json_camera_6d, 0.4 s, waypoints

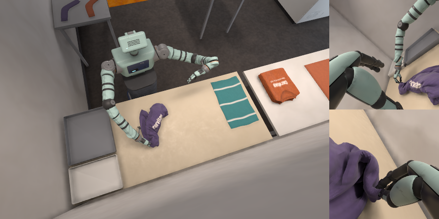R -144 301 1362, 19 47 87, 81 42 -40, 0, tips 10 43 100, 19 46 105, 3 44 103. L 215 -232 1237, -42 58 70, 67 -32 67, 81, tips 13 10 103, 18 -89 104, 3 -90 105. Base. Camera 1430, 3 -34 -94
{"right": {"position": [-0.144, 0.301, 1.362], "rotation": [0.550, -0.779, 0.301, 0.814, 0.420, -0.401], "gripper": 0.000, "thumb": [0.010, 0.043, 0.100], "index": [0.019, 0.046, 0.105], "middle": [0.003, 0.044, 0.103]}, "left": {"position": [0.215, -0.232, 1.237], "rotation": [-0.606, -0.754, 0.255, 0.674, -0.317, 0.668], "gripper": 0.081, "thumb": [0.013, 0.010, 0.103], "index": [0.018, -0.089, 0.104], "middle": [0.003, -0.090, 0.105]}, "base": [0.000, 0.000, 0.000]}

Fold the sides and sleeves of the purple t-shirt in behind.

{"right": {"position": [-0.171, 0.285, 1.320], "rotation": [0.586, -0.755, 0.294, 0.790, 0.452, -0.414], "gripper": 0.000, "thumb": [0.016, 0.065, 0.087], "index": [0.016, 0.025, 0.093], "middle": [0.004, 0.036, 0.099]}, "left": {"position": [0.214, -0.232, 1.237], "rotation": [-0.606, -0.753, 0.255, 0.674, -0.316, 0.667], "gripper": 0.081, "thumb": [0.013, 0.010, 0.103], "index": [0.018, -0.089, 0.104], "middle": [0.003, -0.089, 0.105]}, "base": [0.000, 0.000, 0.000]}
